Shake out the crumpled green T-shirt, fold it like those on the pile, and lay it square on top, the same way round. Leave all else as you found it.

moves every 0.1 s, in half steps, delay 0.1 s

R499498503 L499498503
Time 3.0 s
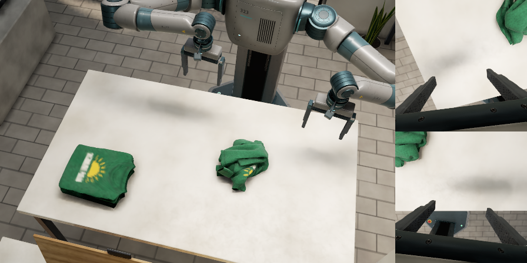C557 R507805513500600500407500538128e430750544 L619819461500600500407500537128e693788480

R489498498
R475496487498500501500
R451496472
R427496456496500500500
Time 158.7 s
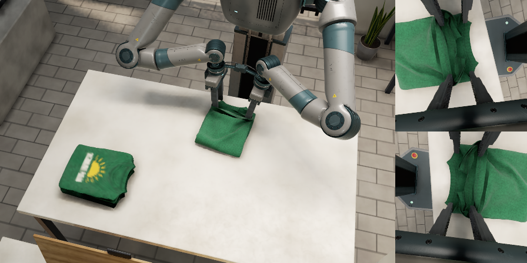C557 R524842511507599487461491408042e439795536 L557841499486599496536509593042e615764433

R507478522517498494500 L507480519517502494500e503466486
R507478519515498493500 L506478517516502495500e501470490
R507480515511498495504 L503480517511502495504
R504486510
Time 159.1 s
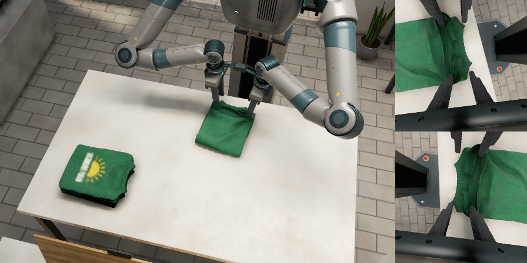C557 R526839514511599496462501408042e438793534 L558838501490599506537498593042e616759431

R503492505503500498497 L503494508502500499497
hold
R501498502500500500500 L501498502
hold
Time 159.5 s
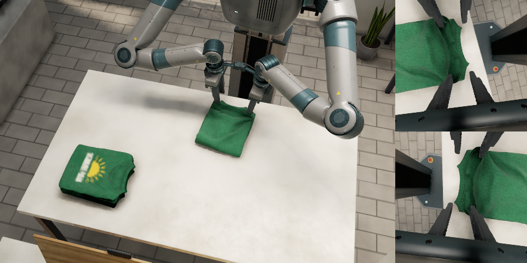C557 R526838515513599499462504408043e438793534 L558837503491599508538496593043e615758431

hold
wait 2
R502488503503500498505 L501490502506500498505
R503478505508498497503 L502478503510502496503
R503468505511498495500e490474473 L502468503511502495500
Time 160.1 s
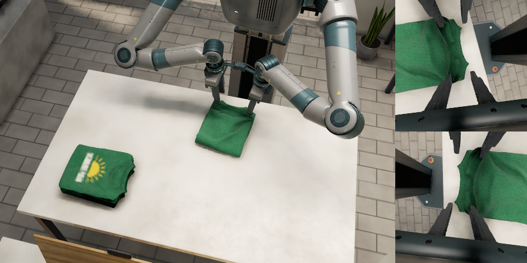C557 R526837516513599500462505407043e438793533 L558836503491599510538494592048e615758431

R502466506511498495500e487466468 L503466505511502495500
R500474504510498496500 L502474503
hold
L500494504
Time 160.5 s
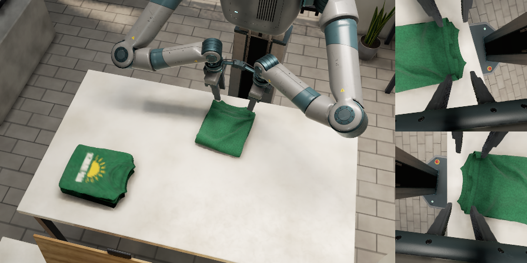C557 R526832516516599506464511408046e436789529 L558832503494599515538488592046e616752429

hold
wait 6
R499500503
hold
hold
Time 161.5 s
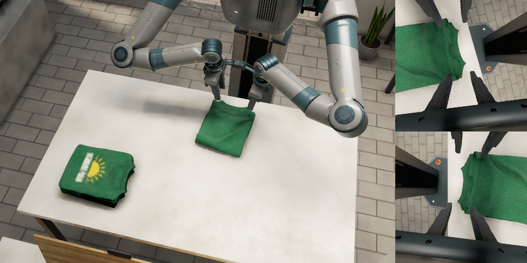C557 R526832516516598507464512408046e436788528 L558831503494599516538488592046e616752429

R501500502
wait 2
R500506500498502501505 L500506500498500501505
R498514497495502503508 L499512498497500502508
R497524495490502504500 L500522496492498503500
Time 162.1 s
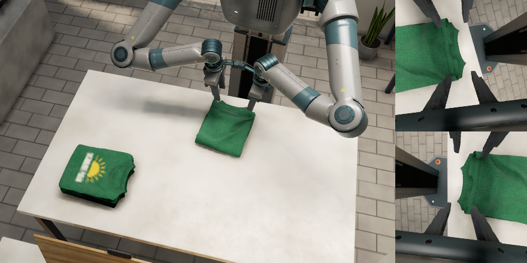C557 R526833516516599506463512408054e436788529 L558832503494599515538488592054e616752429

R498530494489502505504 L498530494489498505504
R497536495486502504500 L498536494487498506500
R497538495487502506500 L497538492487498506500
R498538497487502506500 L497538495487498506500
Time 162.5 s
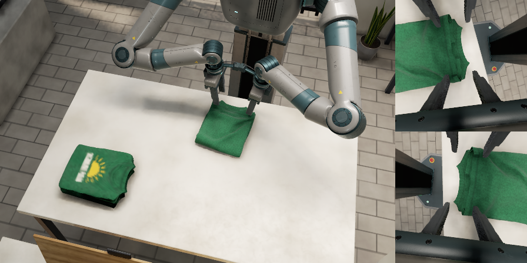C557 R526838515513599500462505408058e436790531 L558837502491599510538494592058e616756430

R498538497489500505500 L496540498489498505500
R500538500489500505500 L501540502489500505500
R499538503490500504500 L502536503490500504500
R500532504492502503500 L503530505492500503500e496524512
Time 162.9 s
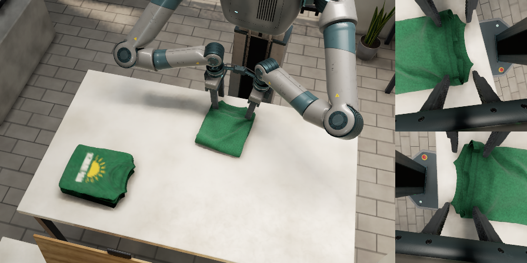C557 R525845514510599494462498408058e437793535 L557844501488599503537501593058e617763433

R500524504494502502500 L503522505494498502500
hold
L502506503498500501500
hold
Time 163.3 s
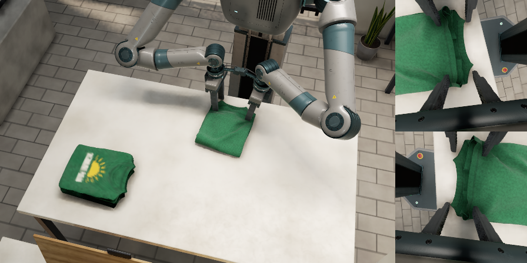C557 R525848515509599490461495408058e438795538 L558847502487599500536505593058e616767435

hold
R501502502500500500500
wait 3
L501502502
R501504502 L501504502
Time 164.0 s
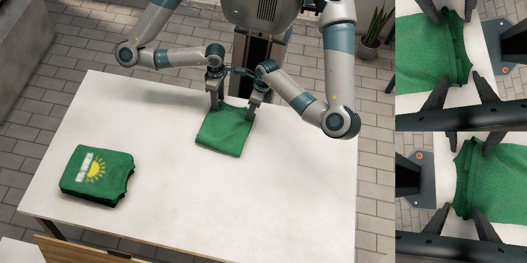C557 R525848514509599490461494408058e438795538 L558848502487599500537505593058e616767435

L501506502
L498506501
hold
L498504501
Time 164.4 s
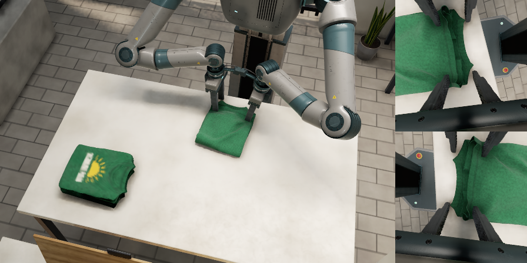C557 R525848514509599489461494408058e438795538 L558848502487599500537505593058e616767435

hold
R501504502
L501502502
L501502502500500500500
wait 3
R500504500502500499497 L500502500500500500497
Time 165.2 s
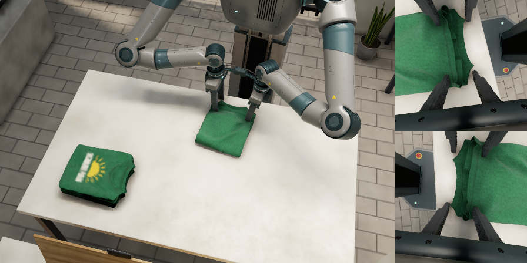C557 R525849514509599489461493408058e438795538 L558849501487599499537506593058e616768435

R497502495 L497502495
R495502492502500499497 L496502490502500499497
R496502490502500499497 L496502490
R496504490500500500497 L496502490502500499497
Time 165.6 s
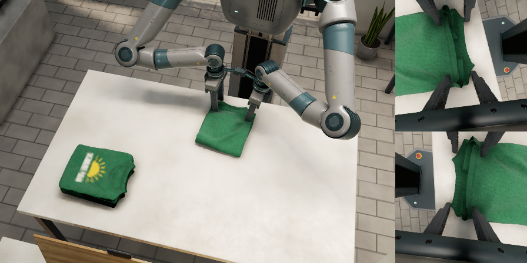C557 R525848514509599489461494408054e437795538 L557849501487599499537506593052e616767435

R496502490501500502497 L496502490500500500500
R496502490501500502497 L496502490500500500497
R496502490502500499497 L496502490
R496502490502500499497 L496502490500500500497
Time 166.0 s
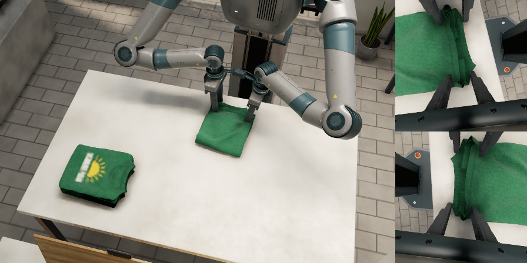C557 R524848512509599489461493408047e437794537 L557848499487599499537505593046e617766434

R496502490502500499497 L496502490
R497502492500500500497 L496502490500500500497
R497502492500500500497 L496502490
R496502490500500500497 L497504492500500500497
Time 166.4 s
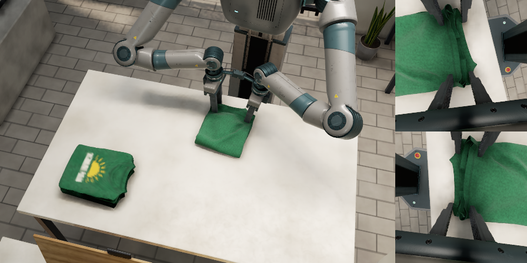C557 R524848511509599490461494408041e436793537 L556848498487599499537505593039e617765434

R496504490500500500497 L497504492
R497502492500500500497 L497502492500500500497
R497502495500500500497 L497502492
R498502497502500499497 L500504496500498500497
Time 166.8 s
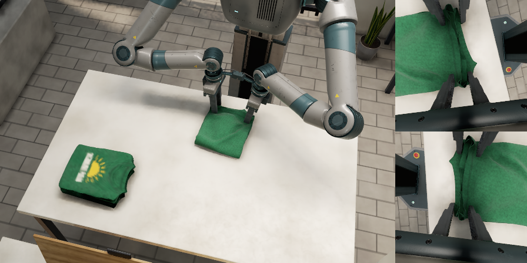C557 R523848509509599489461494408035e436793537 L555848496487599499537506593033e617764434

R499504498502500499497
R499504498500500500497 L500504500500500500497
R500504500501500502497
R501502502501500502497 L501504502502500499497
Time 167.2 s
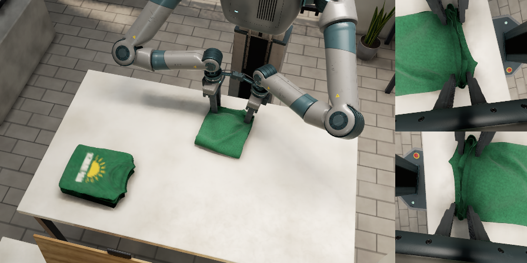C557 R523848509509599490461494408029e435792537 L555848496487599499536506593027e618764433

R501502502501500502497
R501502502502500499497 L501504502502500499497
R502504503502500499497
R500504504502500499497 L502502503500500500497
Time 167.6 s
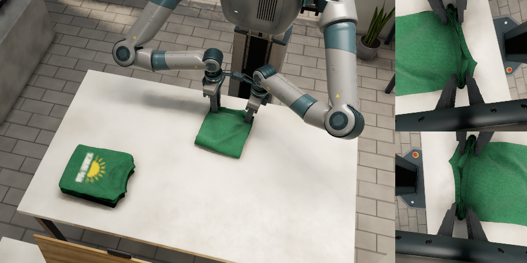C557 R523848508509599489461494408024e436792536 L555848495487599499537505593022e618764433

R500504504502500499497 L502504503
R500502504502500499497 L502504503500500500497
R502502503502500499497
R502504503500500500497 L502504503502500499497
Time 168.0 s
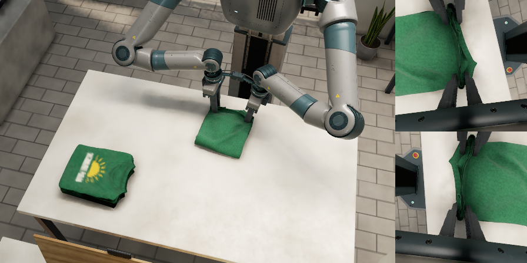C557 R523848508509599489461494408019e435792536 L555848495487599499536506593018e618764433

R502504503500500500497
R500504504503500501497 L501504502502500499497
R500502504503500501497
R502504503502500499497 L501504502500500500497
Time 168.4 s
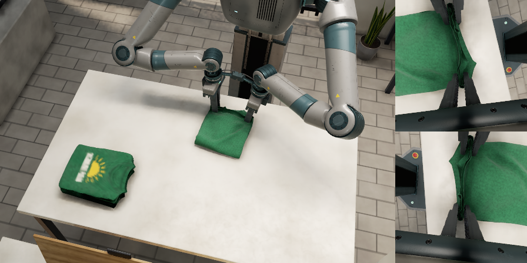C557 R523848508509599489461493408015e436792536 L555848495487599499536505593014e618764433

R502504503502500499497
R502504503502500499497 L502502503500500500497
R502502503500500500497
R502502503500498500497 L501504502502500499497
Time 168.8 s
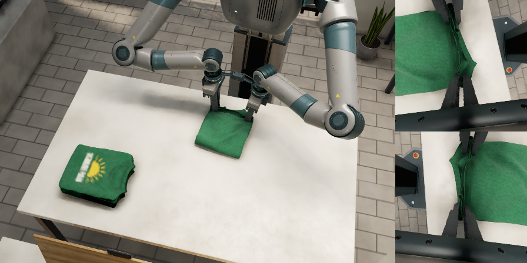C557 R523848508509599490461494408013e436792536 L555848495487599499536506593009e618764433

R502504503500498500497
hold
R501504502502500499497 L501504502500500500500
R502502503502500499506
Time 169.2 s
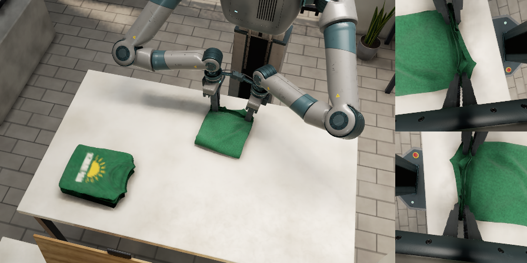C557 R523848508509599489461493408011e436792536 L555848495487599500536505593006e618764433

R501502502503500501506
hold
R501504502
R501504502500500500500
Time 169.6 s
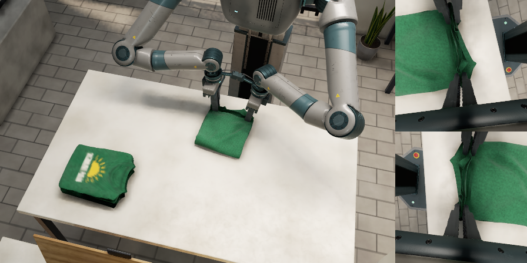C557 R523848508509599490461494408009e436792536 L555848495487599499536505593006e618764433

hold
hold
hold
hold
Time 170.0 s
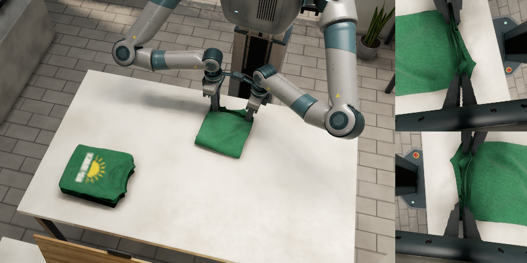C557 R523848508509599490461494408009e436792536 L555848495487599499536505593006e618764433

hold
R500496500502500499500 L500496500502500499500
R500488496506500498500 L500488496504502500500
R498474489510498496500 L498476489508502497500
R497462483511498495506 L498466485510502496500
R495456482510498496500 L497458483508502497500
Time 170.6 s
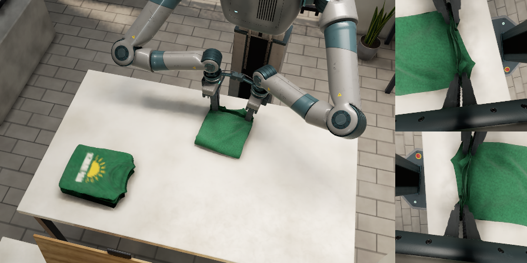C557 R522846507510599493462497408008e435791535 L555846494488599502537502593005e618761432

R494454480 L495456482506502498500
R494456480506498498500 L493454478506502498500
R495454477 L489456476
R492456477506500498500 L487456472505500497500
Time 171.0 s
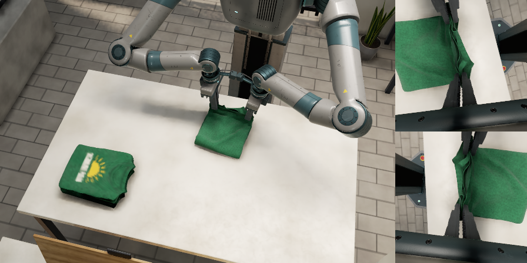C557 R521838504512599497462502407007e434787530 L554839491489599506538498592005e620754429

R491458475 L486458471
R492466479503500498500 L488464474503500498500
R492474484 L493472481
hold
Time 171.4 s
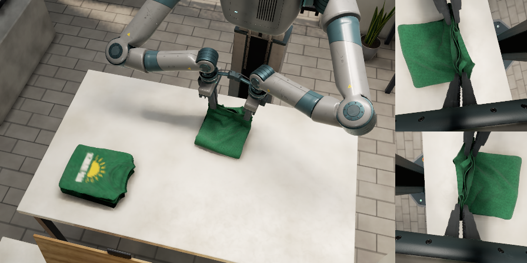C557 R520832500513599500462505407007e433782526 L552832486491599509538496592005e620745427

hold
L500496500
hold
hold
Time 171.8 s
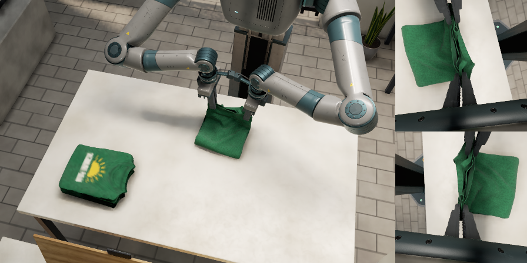C557 R519831499513599500463505407007e432781525 L551831485491599509538495592005e620743427

L501500502
hold
R501498502
L501502502
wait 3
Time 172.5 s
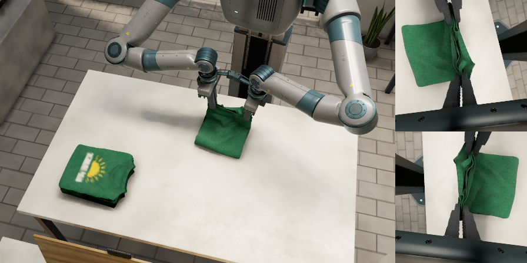C557 R519831499513599500463505407007e432781525 L551831485491599509538495592005e620743427

hold
R500488493 L498486494
R498474485 L495472484e503468493
R492454469 L490454473e505448490
R487440461 L486442464
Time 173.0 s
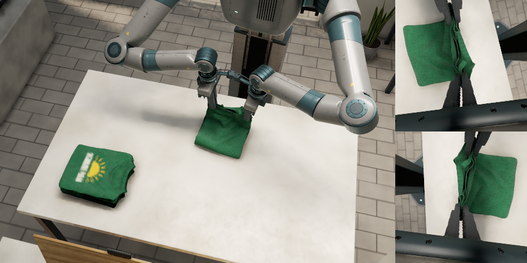C557 R519829498513599500463505407007e432780524 L551830484491599509538495592005e621742426

R480432453498500501500 L483432459498500501500
R479430452 L482430457
R478428450 L483430454
R480428446498500501500e484428460 L481432451498500501500
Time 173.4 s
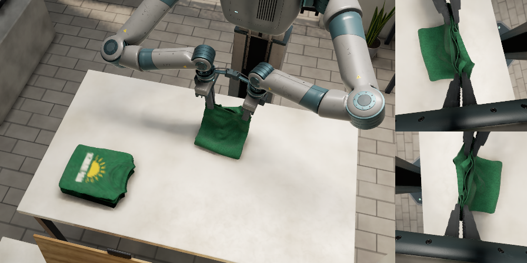C557 R516819490513599499463504407007e430772519 L548820477490599508538496592005e622731425

R479428445e482414460 L480432446
R481428443497500502500e483414461 L479434445498500501500
R479432445e487432472 L479436445497500499500
R477436446 L476436444496498500500
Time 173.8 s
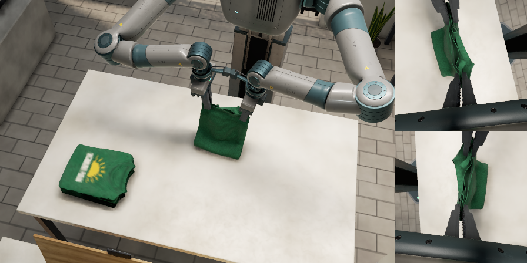C557 R512807481512599499463503407007e428760512 L545809468490599508538497592005e624721424

R476438444496500500500 L475436445
R476440444 L475434445497500502500
R479436447 L479432445497500502500
R482432452497502502500 L481430448
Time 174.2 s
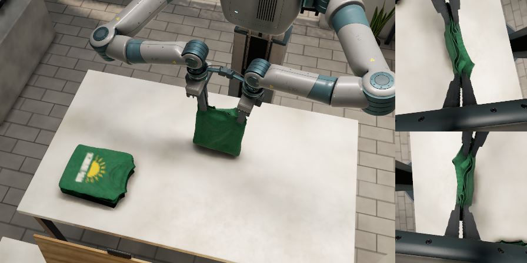C557 R508797471512599497463502407007e426751509 L540798459490599506538498593005e625713424

R484428456e496430479 L483426451
R484428456e494420480 L484422456
R483426459e495424482 L485420462e499450506
R485424465 L485422469
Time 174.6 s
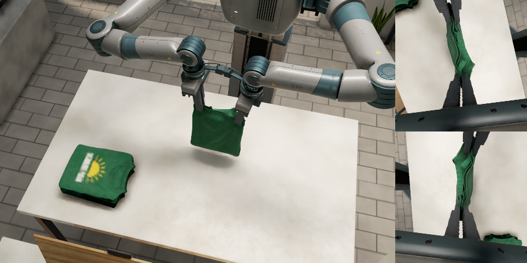C557 R505786463511599496462500408007e426741505 L537786450489599505538499593005e626706425

R488432474 L488432477
R491444482 L492446484
R496464490 L496466490
hold
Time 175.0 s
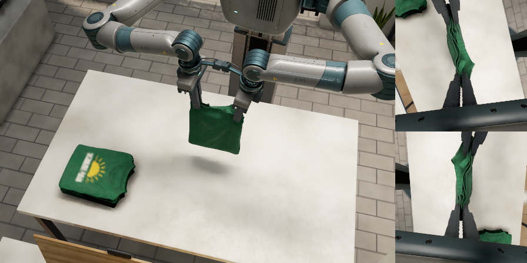C557 R503775458511599495462500408007e426732503 L535775445489599505538500593005e626699426

L500492500
hold
hold
hold
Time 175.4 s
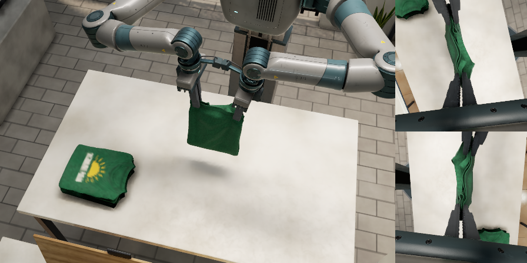C557 R502773457511599495462500408007e426730503 L535773444489599505538500593005e626698427

hold
hold
L500498504
hold
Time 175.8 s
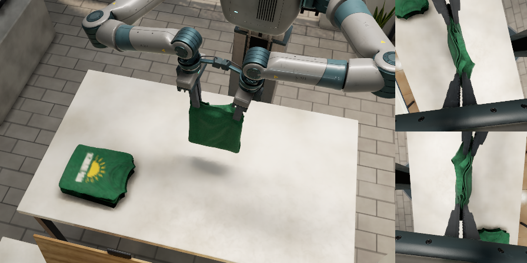C557 R502773457511599495462500408007e426730503 L535773444489599505538500593005e626698427

hold
hold
L501496502
hold
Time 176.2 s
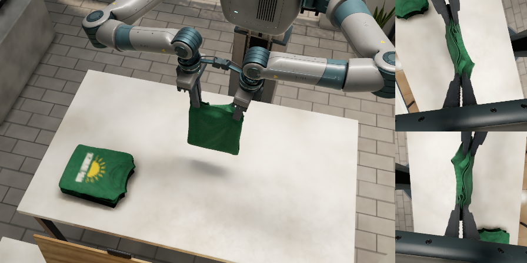C557 R502773457511599495462500408007e426730503 L535773445489599505538500593005e625698427

hold
hold
hold
hold
